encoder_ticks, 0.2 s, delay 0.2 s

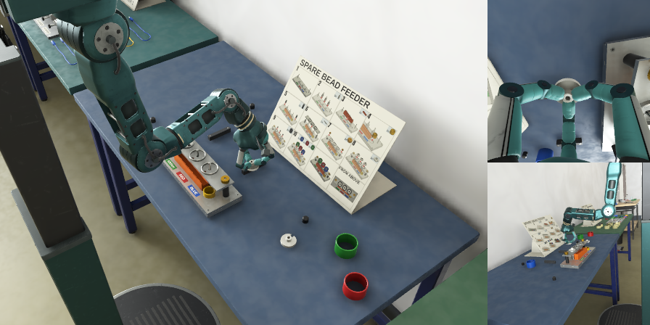R joints -9 2 97 -30 -73 -130, 446 5 65, 0 0 -100, -78 62 0, 11, tips 0 -16 136, 12 7 136, -10 6 136. Torso joints 812. Base. Camera -162 -868 1078, 40 61 -69, 82 -57 -1
1943,2076,3152,1705,1223,569,11,0,-16,136,12,7,136,-10,6,136,812,0,0,2048

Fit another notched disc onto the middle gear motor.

1842,1989,3331,1757,1178,450,0,0,-11,133,4,3,131,-4,2,132,812,0,0,2048
